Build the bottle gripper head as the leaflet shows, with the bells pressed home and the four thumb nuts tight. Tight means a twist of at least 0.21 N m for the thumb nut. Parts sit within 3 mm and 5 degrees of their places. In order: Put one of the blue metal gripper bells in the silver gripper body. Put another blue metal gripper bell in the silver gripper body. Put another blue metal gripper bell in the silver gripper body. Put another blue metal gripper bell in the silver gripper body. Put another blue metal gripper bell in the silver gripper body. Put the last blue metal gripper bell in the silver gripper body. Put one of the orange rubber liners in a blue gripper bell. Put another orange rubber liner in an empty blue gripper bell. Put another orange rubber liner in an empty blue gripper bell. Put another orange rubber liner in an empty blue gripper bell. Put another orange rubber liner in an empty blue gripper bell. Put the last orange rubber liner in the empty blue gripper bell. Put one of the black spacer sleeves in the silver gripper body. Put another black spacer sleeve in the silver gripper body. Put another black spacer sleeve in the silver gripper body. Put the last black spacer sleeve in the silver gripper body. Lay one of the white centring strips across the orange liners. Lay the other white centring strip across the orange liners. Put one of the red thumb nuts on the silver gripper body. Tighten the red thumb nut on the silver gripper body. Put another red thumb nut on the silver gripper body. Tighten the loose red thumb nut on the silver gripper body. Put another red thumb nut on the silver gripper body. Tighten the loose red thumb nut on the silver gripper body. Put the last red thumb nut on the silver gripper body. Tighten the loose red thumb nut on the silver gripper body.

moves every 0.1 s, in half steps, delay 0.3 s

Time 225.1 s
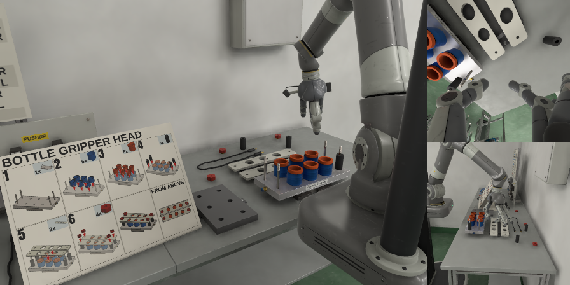C521 R591589534515599497516501599041t500467676i530624657m500532678r470622659e588477450

R474530569
R477534563
R480534558
R481530554
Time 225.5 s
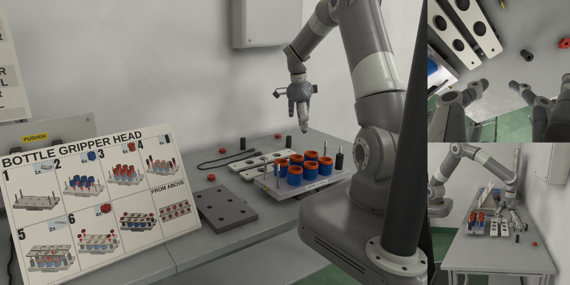C521 R585594553514599497512501599041t500467676i530624657m500532678r470622659e586489466

R484524546
R487520536
R491512521
R495506509
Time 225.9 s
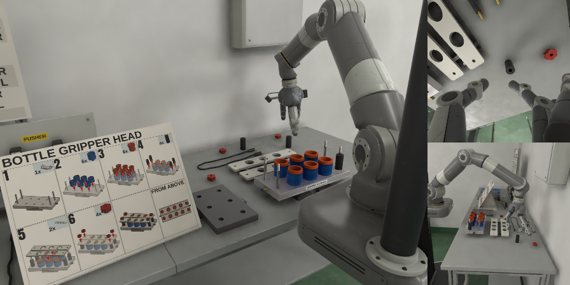C521 R581601565514599497512501599041t500467676i530624657m500532678r470622659e584500476

R499502502
hold
hold
hold
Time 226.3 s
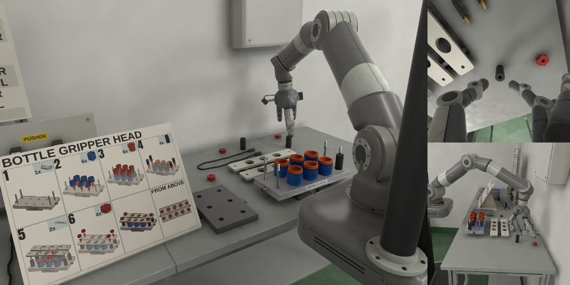C521 R579604569514599498512500599041t500467676i530624657m500532678r470622659e583503478

R500508500
R499516502
R499526502
R499530502e507514511
R500528503
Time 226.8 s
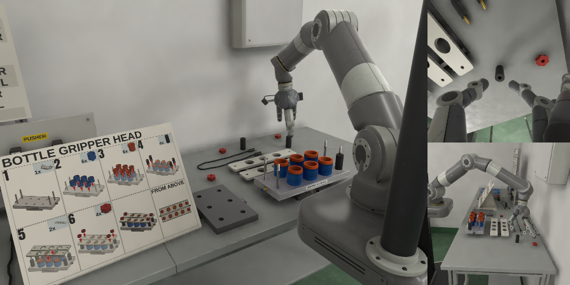C521 R579605569513599498512500599041t500467676i530624657m500532678r470622659e583503478

R500520503
R499512502
R500508500
hold
